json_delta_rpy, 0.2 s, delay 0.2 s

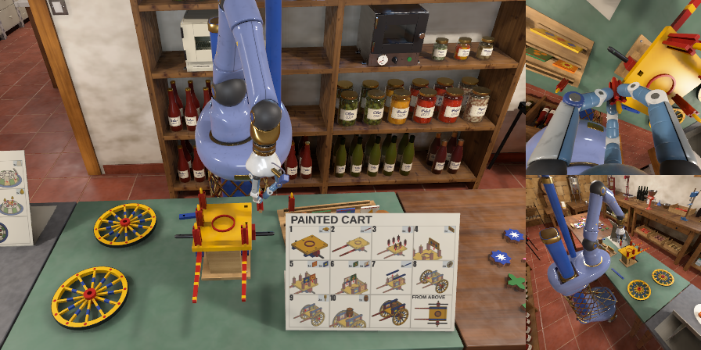R 414 94 218, -1 -6 -100, 5 -100 6, 10, tips 0 -9 144, 15 6 145, -12 5 146. Base. Camera 1284 89 937, -80 1 -60, 3 100 -2

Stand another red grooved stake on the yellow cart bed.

{"arm": {"position": {"x": 8.4, "y": -10.2, "z": -10.3}, "rotation": {"roll": -0.3, "pitch": -0.1, "yaw": -0.2}, "grip": 0.00, "index": {"index_x": -0.9, "index_y": 0.7, "index_z": 0.0}}}
